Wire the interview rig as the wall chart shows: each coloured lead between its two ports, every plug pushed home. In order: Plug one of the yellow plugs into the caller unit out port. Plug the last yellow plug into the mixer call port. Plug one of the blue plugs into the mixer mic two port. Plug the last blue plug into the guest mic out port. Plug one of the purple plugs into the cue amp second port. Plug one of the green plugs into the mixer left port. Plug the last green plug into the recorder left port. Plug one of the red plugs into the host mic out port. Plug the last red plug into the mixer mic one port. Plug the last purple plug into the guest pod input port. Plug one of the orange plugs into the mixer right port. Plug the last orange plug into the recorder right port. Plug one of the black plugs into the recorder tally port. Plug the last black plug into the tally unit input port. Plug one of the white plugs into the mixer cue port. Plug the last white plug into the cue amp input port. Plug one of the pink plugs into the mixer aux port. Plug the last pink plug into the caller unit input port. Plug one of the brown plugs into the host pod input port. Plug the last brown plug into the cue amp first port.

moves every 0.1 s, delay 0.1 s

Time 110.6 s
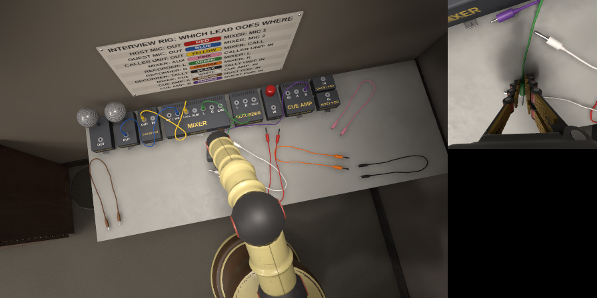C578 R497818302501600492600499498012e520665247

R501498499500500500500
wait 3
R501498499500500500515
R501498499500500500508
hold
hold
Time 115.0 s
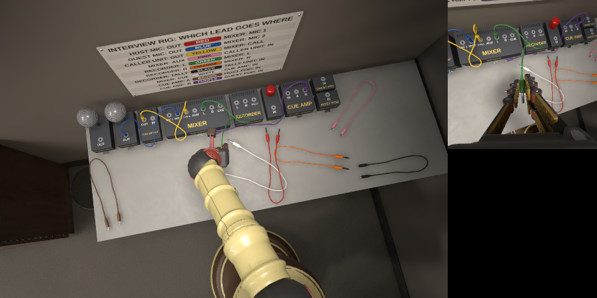C578 R499765307517591538598483498012e529637207

R511462514519500499500
R518472522518502498500
R525485530517504496500
R527506535515504494500
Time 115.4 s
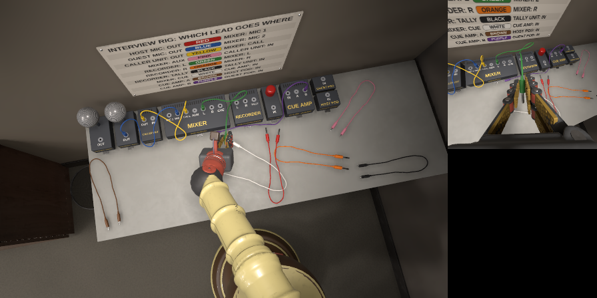C578 R503750313518577561598483493012e534634198

R527524535513504492500
R521536530513502491500
R513542524514499491500e477532548
R506545521516496493500e476537552
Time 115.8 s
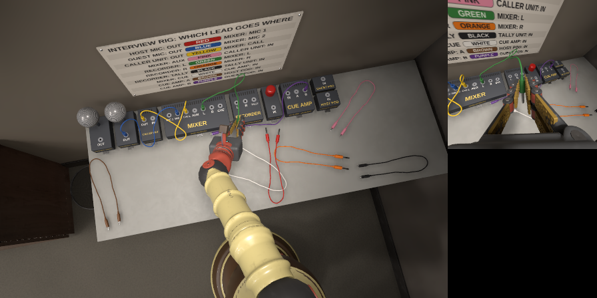C578 R513759329528562574596475484012e528641211

R501545522517494496500
R500538526517493500500
R501528528517493503500
R502517529517492506500
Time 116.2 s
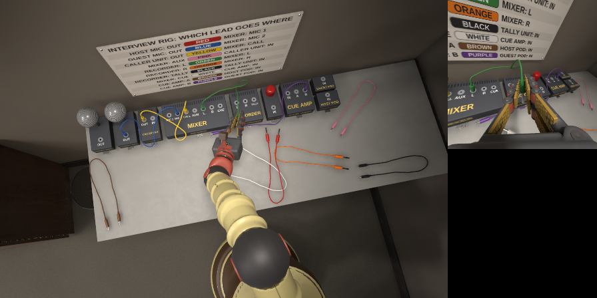C578 R514778341524538589596475485012e519662235

R502511529517492507500
R503508527515492509500
R503508525514492510500
R503509521512493509500
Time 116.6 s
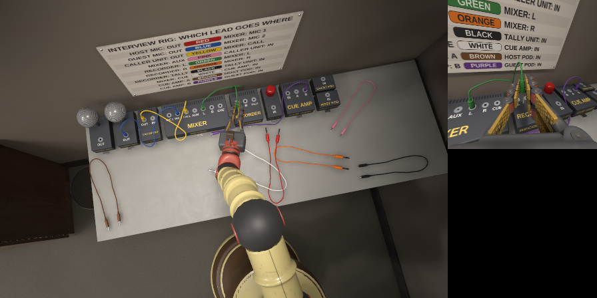C578 R513783353512521597599487491012e521672245

R502512516510494508500
R501517512506496505500
R501519509503498502500
R502517505
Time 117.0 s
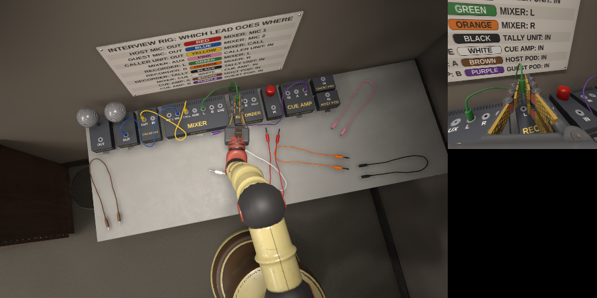C578 R513789361501509600600500499012e524685254

R503511502
R503505500
R502500499
hold
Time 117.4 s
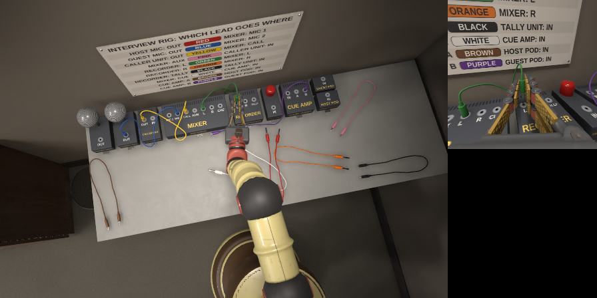C578 R513794363501508600600500499012e524691258

hold
R501494484
R501490471
R501485469496503496500
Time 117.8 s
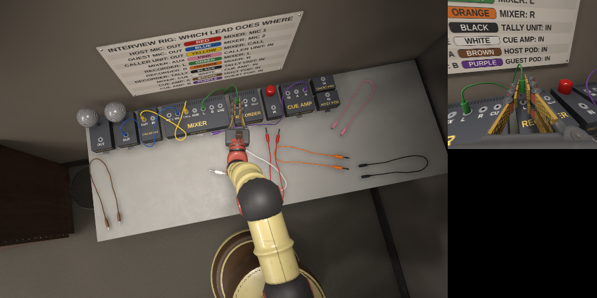C578 R513794358501508600600500499012e524690257

R501483477492507492500
R500483483488510491500
R500484486486510491500
R501483485485510492500
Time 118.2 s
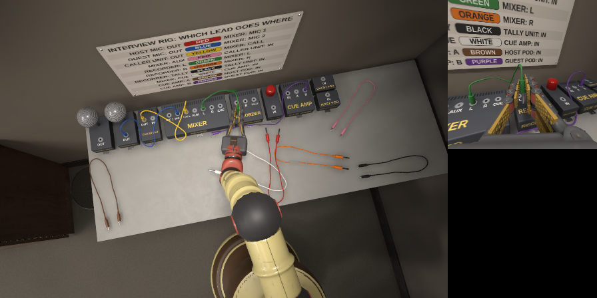C578 R514788349512520597599488490012e520678248

R502482483484510494500
R501483480483509496500
R502485478482508498500
R502488476482507501500
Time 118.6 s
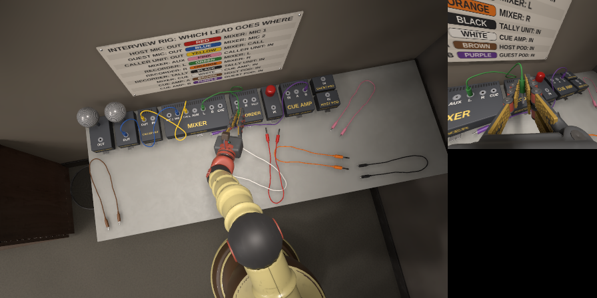C578 R515781340528543586595476481012e519660234

R502492475481506503500
R503496473481505504500
R504500472482504506500
R505503470482504507500
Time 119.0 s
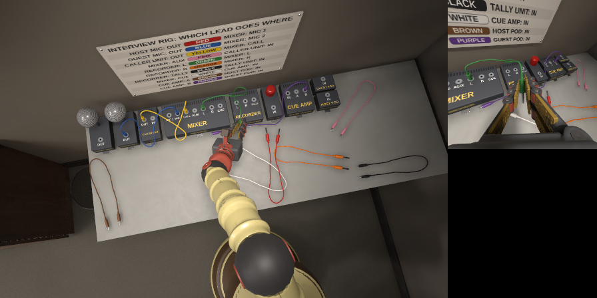C578 R516780331531563571595475481012e521652227

R505504468482504508500
R505505466482504509500
R506507465482504509500
R506509464482505509500
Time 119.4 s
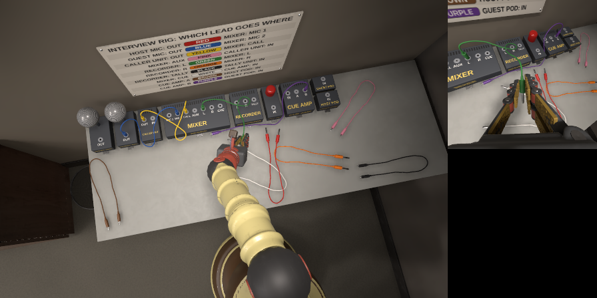C578 R518783317526582551596481481012e527645221

R505510464483505509500
R504510466483505508500
R505510468482506508500
R504513471482506509500
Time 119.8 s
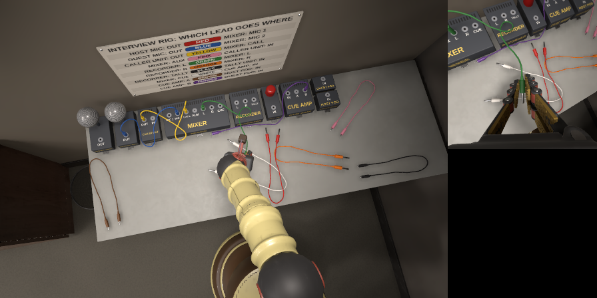C578 R520787303520594527596486478012e531642219

R503515475484505510500
R502516481486505510500
R501515486487505510500
R500513492490504509500
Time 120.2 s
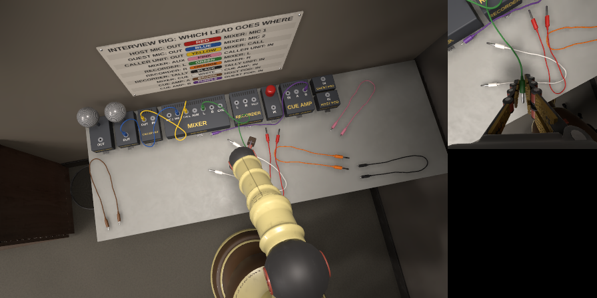C578 R522795293506600501596494471012e535645226

R500511497493504508500
R500509498495503506500
R501507499497501503500
R501504498498500501500
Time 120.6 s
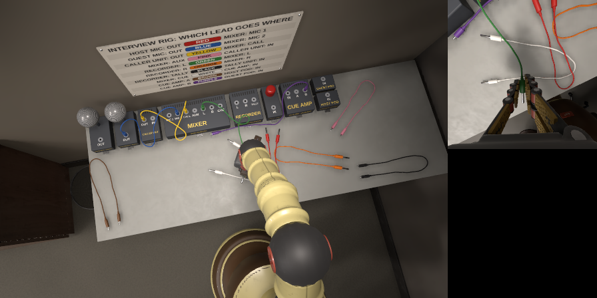C578 R521800292498600493595499468012e537648231

hold
hold
hold
R504504506
R506512513
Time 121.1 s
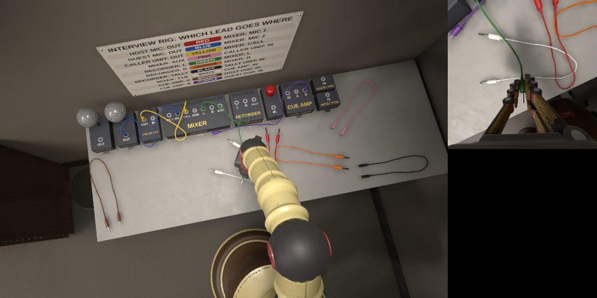C578 R521801292498600492595499468012e537649233

R507518518
R508520519
R507520515
R504519509
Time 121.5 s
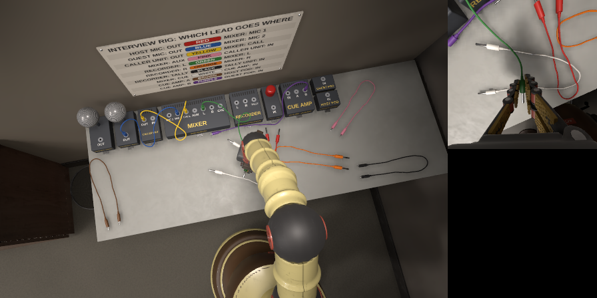C578 R524808299498600491595499468012e537655242

R503516504
R502513501
R502509499
R501505499501501500515
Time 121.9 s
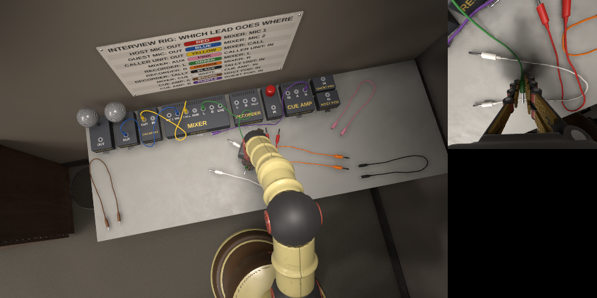C578 R525816302498600491595499468012e537661247

R501501499501500500511
hold
hold
hold
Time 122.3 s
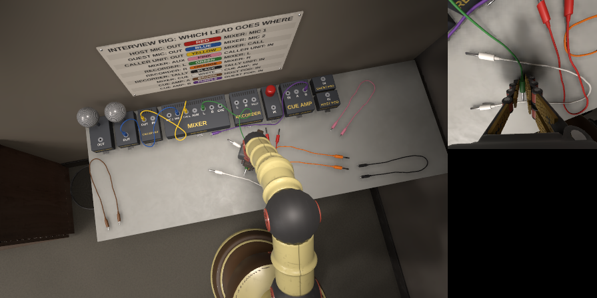C578 R525818302498600492595499468017e537662248

hold
hold
hold
hold
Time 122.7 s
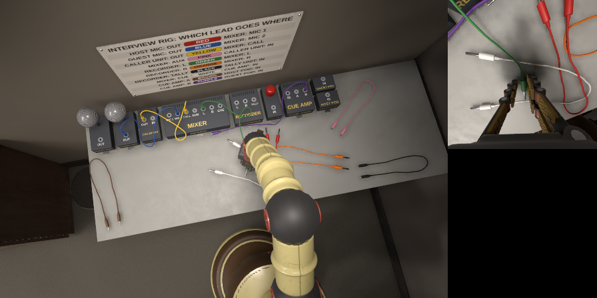C578 R525818302498600492595499468023e537662248

hold
hold
R500485499500501501503
R500471497
R498464492501500500500
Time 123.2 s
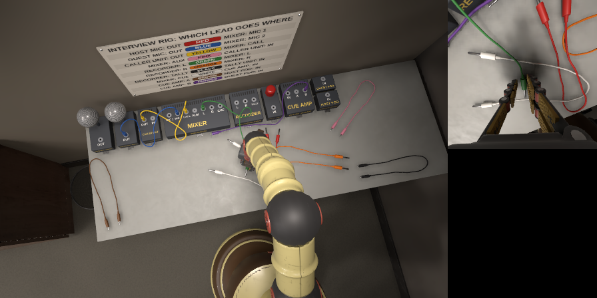C578 R525814302497600492594500467023e537661247

R496467485501500500500
R493476482
R492485480499500500500
R494491483
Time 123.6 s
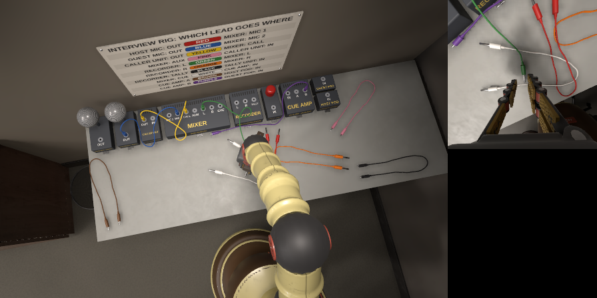C578 R523802296497600494594500467026e537651236

R497493489
R500496494499499500500
R501498497
hold
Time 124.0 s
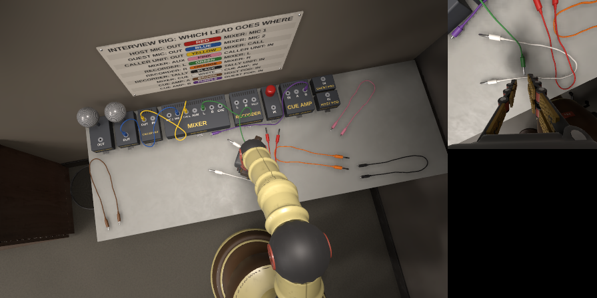C578 R521801292498600492595499468026e537649233

hold
R503505506500499500500
R507512514500498500500
R509518518500496500500
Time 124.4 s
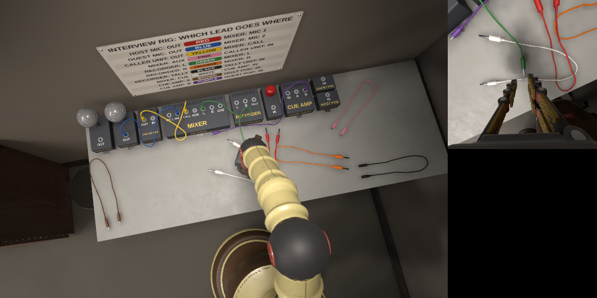C578 R522802294498600492595499469026e537650234

R509520519500495501500
R508521514500496500500
R506520508501498500500
R503516503501499500500
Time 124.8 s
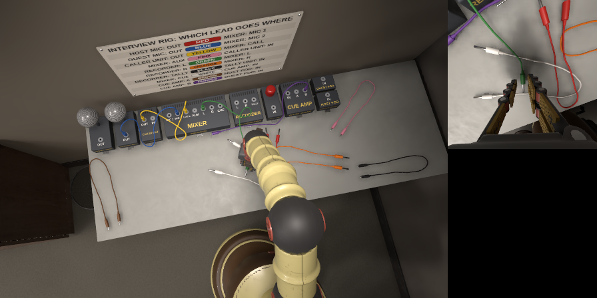C578 R525813302498600491597499475026e537659245

R502512501
R501508500
R501505499
R501502499
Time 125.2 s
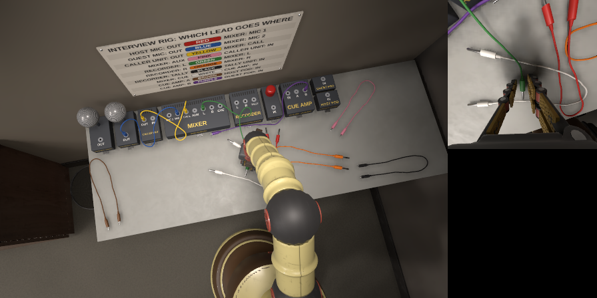C578 R526818302498600491597499475026e537662248

hold
hold
R501500499500500500474
hold
hold
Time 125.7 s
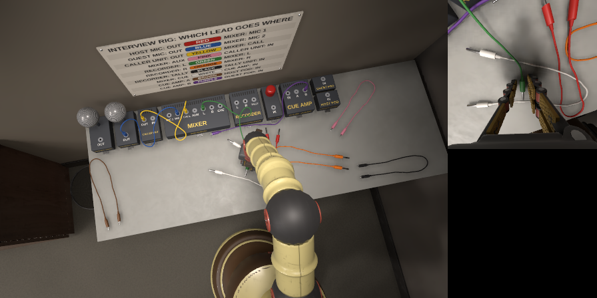C578 R526818302499600492597499475026e537662248

hold
hold
hold
hold
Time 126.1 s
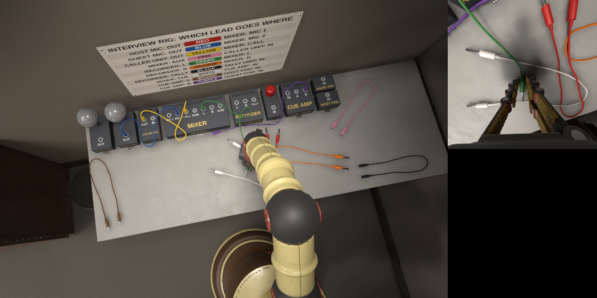C578 R526818302499600492597499475015e537662248

hold
hold
hold
hold
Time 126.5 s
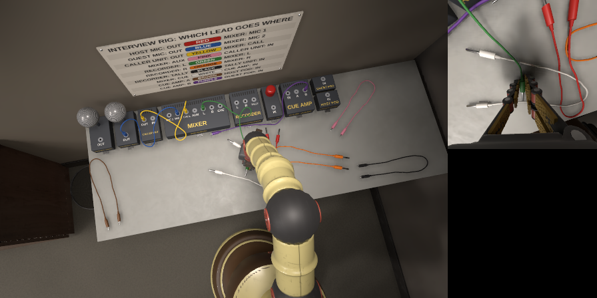C578 R526818302499600492597499475012e537662248

hold
R501484499
R500467499
R500452499
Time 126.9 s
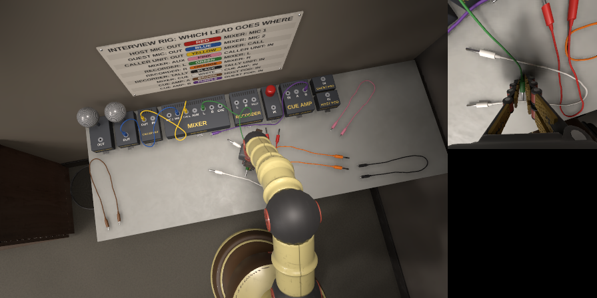C578 R526814302499600492597499475012e538658244

R501447498
R501448501502499498500
R501454504504498495500
R499466506508497491500
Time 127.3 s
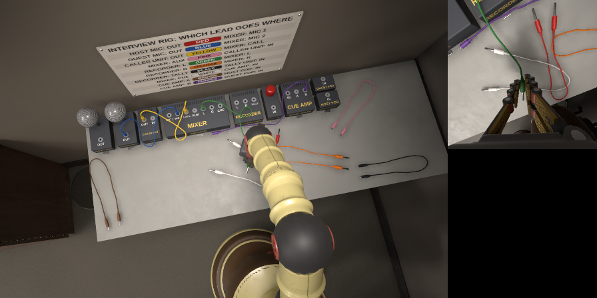C578 R526795302499600494597499476012e539650234

R498476508512497488500
R498482511514496487500
R498483515515496488500
R497486520517496490500
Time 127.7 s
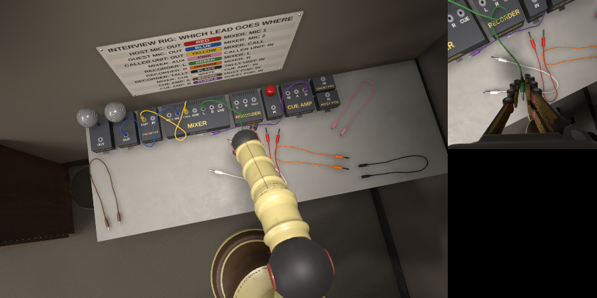C578 R525784306515598510597488479012e535644224

R496489524517495491500
R493493527517495492500
R492496530518495492500
R491499531518495492500e484511513
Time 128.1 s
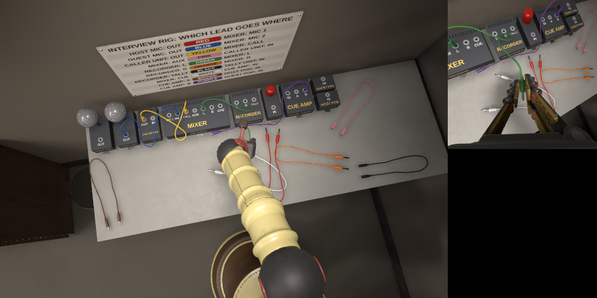C578 R523780316526590534596480482012e531644222

R491499532519495493500e483513516
R492499532519495493500e484516518
R492500530519495493500e484519520
R492500529519495494500
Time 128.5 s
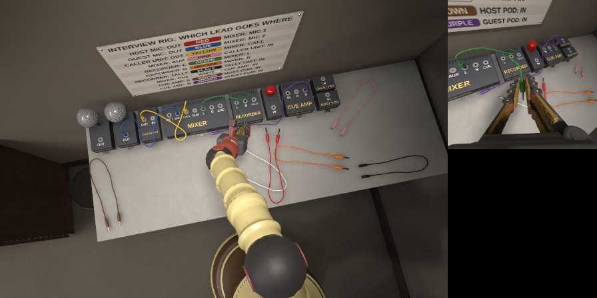C578 R519780330532575558595474482012e525648227

R493501527519495495500
R495502525519494496500
R497503523520494498500
R498504522520493500500
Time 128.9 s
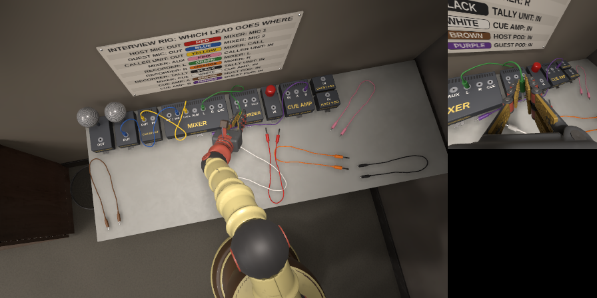C578 R515781343532555577594472481012e519657234

R499505521519493502500
R499505519518492504500
R500506518517491506500
R501507517516491508500
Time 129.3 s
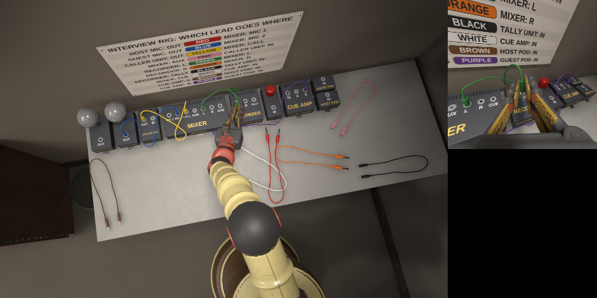C578 R514783353520530593597481485012e519671246

R502507515515491509500
R501507512513491509500
R501509509511492508500
R501514507507494506500
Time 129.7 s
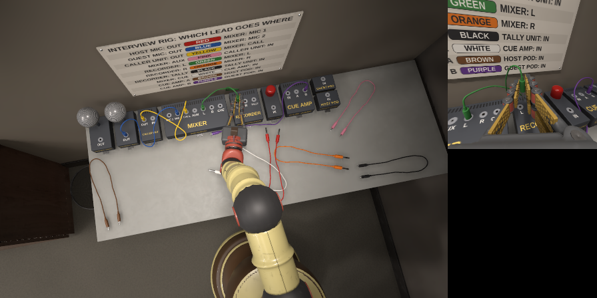C578 R513786359507514599600494494012e522680253

R502517506
R501516504501499501500
R501511501
R501504499
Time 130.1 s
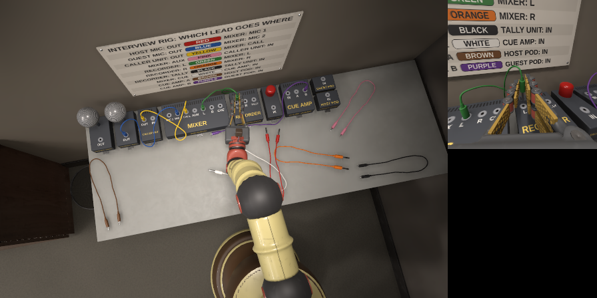C578 R513793362501508600600500499012e523689259

hold
R501498499
hold
hold
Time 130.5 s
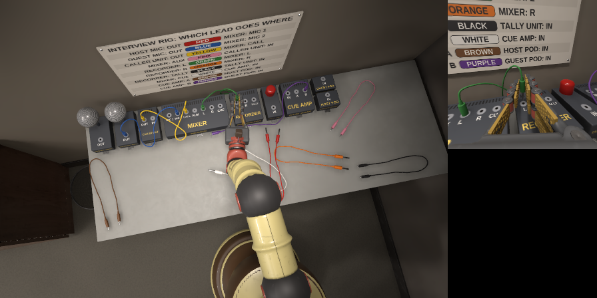C578 R513795362501508600600500499012e523691260

R501498499
R501499499
R501502498
R501504498
R501504499
